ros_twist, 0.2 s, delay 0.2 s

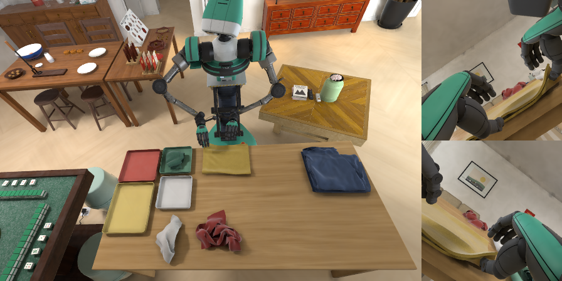R 491 -148 49, 76 13 -64, 63 11 77, 40, tips 15 19 124, 21 74 125, 4 74 125, -13 75 122, -27 77 109. L 443 -13 43, 85 -18 -50, -49 10 -87, 40, tips 15 -19 124, 21 -74 125, 4 -74 125, -13 -75 122, -27 -77 109. Base. Camera 1280 -20 1108, -61 -8 -79, -1 100 -9

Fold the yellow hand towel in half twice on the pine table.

right_twist: {linear: {x: -0.002, y: -0.001, z: 0.001}, angular: {x: -0.03, y: 0.06, z: 0.00}}
right_gripper: {position: 0.040}
right_thumb: {thumb_x: 0.000, thumb_y: 0.000, thumb_z: 0.000}
right_index: {index_x: 0.000, index_y: 0.000, index_z: 0.000}
right_middle: {middle_x: 0.000, middle_y: 0.000, middle_z: 0.000}
right_ring: {ring_x: 0.000, ring_y: 0.000, ring_z: 0.000}
right_little: {little_x: 0.000, little_y: 0.000, little_z: 0.000}
left_twist: {linear: {x: 0.000, y: 0.000, z: 0.000}, angular: {x: 0.00, y: 0.00, z: 0.00}}
left_gripper: {position: 0.040}
left_thumb: {thumb_x: 0.000, thumb_y: 0.000, thumb_z: 0.000}
left_index: {index_x: 0.000, index_y: 0.000, index_z: 0.000}
left_middle: {middle_x: 0.000, middle_y: 0.000, middle_z: 0.000}
left_ring: {ring_x: 0.000, ring_y: 0.000, ring_z: 0.000}
left_little: {little_x: 0.000, little_y: 0.000, little_z: 0.000}
cmd_vel: {linear: {x: 0.000, y: 0.000}, angular: {z: 0.00}}
